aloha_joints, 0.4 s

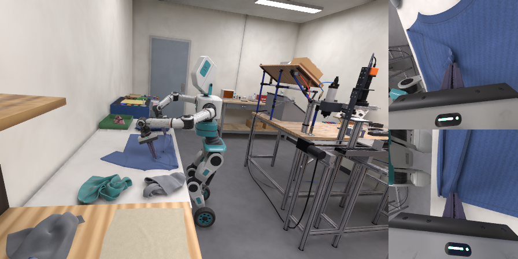R joints 96 13 -111 78 -63 84 -38, 419 -57 846, -34 -4 -94, 93 11 -34, 2. L joints 78 56 -81 64 90 -105 -75, 446 456 849, -34 -4 -94, 93 11 -35, 3. Torso joints 331. Base. Camera 287 1750 1455, -8 -95 -29, -99 5 9
[1.354, 0.980, -1.420, 1.121, 1.566, -1.832, -1.306, 0.02, 1.676, 0.220, -1.945, 1.359, -1.105, 1.460, -0.658, 0.01, 0.331, 0.000, 0.000, 0.000]

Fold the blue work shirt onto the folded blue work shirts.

[1.347, 0.973, -1.421, 1.109, 1.560, -1.821, -1.311, 0.01, 1.671, 0.216, -1.945, 1.347, -1.103, 1.464, -0.666, 0.01, 0.331, 0.000, 0.000, 0.000]
